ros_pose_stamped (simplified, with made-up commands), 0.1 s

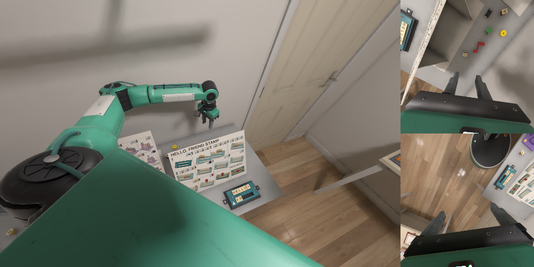R 407 -410 494, 0 0 -100, 0 100 0, 110. L 584 244 269, 0 0 -100, 31 95 0, 40. Base. Head 29 52. Camera 122 36 821, 54 30 -79, 48 -88 0
right_pose: {position: {x: 0.4071, y: -0.4103, z: 0.4939}, orientation: {x: 0.000, y: -1.000, z: -0.001, w: 0.001}}
right_gripper: {position: 0.1100}
left_pose: {position: {x: 0.5836, y: 0.2440, z: 0.2686}, orientation: {x: -0.156, y: -0.988, z: 0.002, w: 0.002}}
left_gripper: {position: 0.0400}
base: {forward: 0.0000, left: 0.0000, turn_left: 0.000}
head: {pan: 0.501, tilt: 0.901}

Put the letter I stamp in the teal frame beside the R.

right_pose: {position: {x: 0.4068, y: -0.4108, z: 0.4940}, orientation: {x: 0.000, y: -1.000, z: -0.001, w: 0.001}}
left_pose: {position: {x: 0.5838, y: 0.2429, z: 0.2368}, orientation: {x: -0.157, y: -0.988, z: 0.002, w: 0.000}}
base: {forward: 0.0001, left: 0.0001, turn_left: 0.000}
